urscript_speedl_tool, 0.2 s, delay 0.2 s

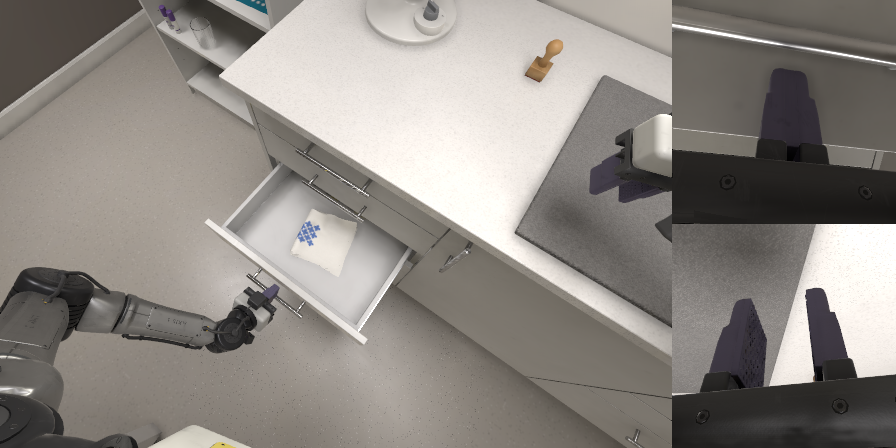R 373 377 206, -6 99 11, -96 -8 26, 30. L -171 873 141, 48 57 66, -81 0 59, 0. Base. Camera 1425, 0 93 36, 100 0 0

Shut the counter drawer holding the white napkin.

speedl(in_tool([0.000, 0.000, 0.000, 0.00, 0.00, 0.00]), a=5) # right
rq_move(174) # right
speedl(in_tool([-0.023, 0.003, 0.034, 0.00, 0.00, 0.00]), a=5) # left
rq_move(255) # left
set_base([0.000, 0.000, 0.00])
